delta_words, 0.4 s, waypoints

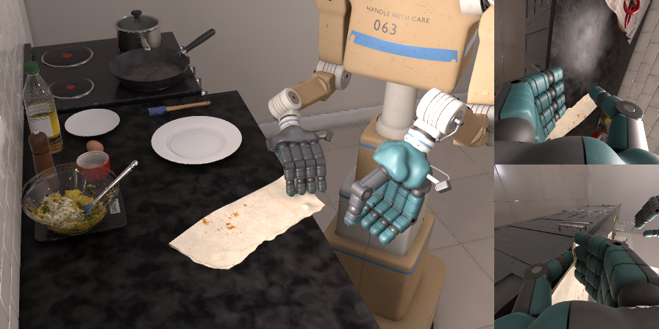R 153 959 1282, 17 47 -87, 8 -89 -46, 0, tips 0 -17 181, 43 6 184, 14 6 184, -14 6 184, -43 6 184. L 245 802 961, -53 78 -32, -66 -62 -41, 50, tips 0 40 181, 43 -36 184, 14 -36 184, -14 -36 184, -43 -36 184. Camera 981, 0 57 82, 100 0 0

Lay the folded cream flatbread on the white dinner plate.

R left 2 up 4 away 1 tipaway 1 tipright 1t500526488i500488495m500488495r500488495l500488495 L right 0 tipaway 0 open 1t500501500i500501500m500500500r500500500l500501500
